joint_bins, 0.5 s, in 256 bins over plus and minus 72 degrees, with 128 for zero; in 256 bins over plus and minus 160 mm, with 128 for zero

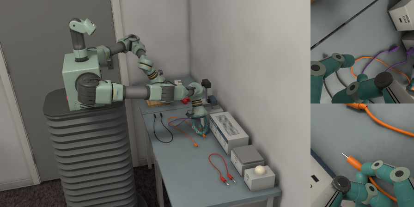R joints 79 -2 -109 44 -139 107 102, 611 -117 22, 4 -47 -88, -7 88 -47, 13, tips 0 28 102, 7 3 144, -7 3 143. L joints 92 44 -106 131 -155 92 63, 480 177 138, 47 -2 -88, 88 -5 47, 32, tips 0 -29 103, 18 -10 146, -19 -10 146. Torso joints 385. Base. Camera 123 -1620 1033, 14 88 -46, 98 -19 -7

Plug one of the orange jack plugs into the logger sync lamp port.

145 156 125 193 122 123 124 0 128 128 128 128 128 128 128 128 128 128 128 128 128 128 128 128 57 128 128 128 128 128 128 128 128 128 128 128 128 128
